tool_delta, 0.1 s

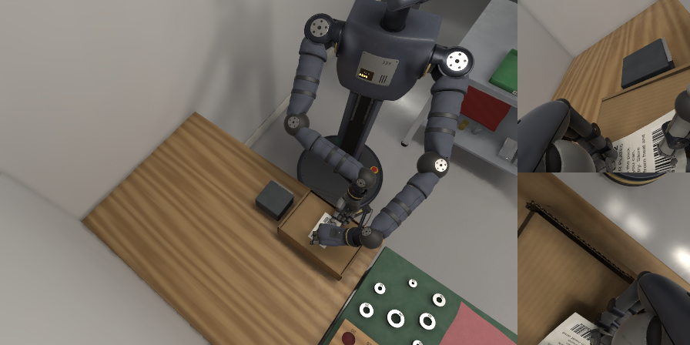R 222 1269 422, -56 47 -68, 31 88 36, 0, tips 15 40 124, 21 50 125, 3 51 125, -13 47 122, -27 49 109. L 172 1266 361, -21 97 7, 94 22 -27, 0, tips 15 -44 123, 21 -51 126, 5 -49 125, -12 -51 122, -28 -79 109. Base. Camera 1386, -4 89 44, 100 5 0

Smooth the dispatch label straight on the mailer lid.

R500500500t501516494i499490496m501496498r500500500l500500500 L500499511500500500500t502486494i499510496m500503499r500500500l500501500 B500500500
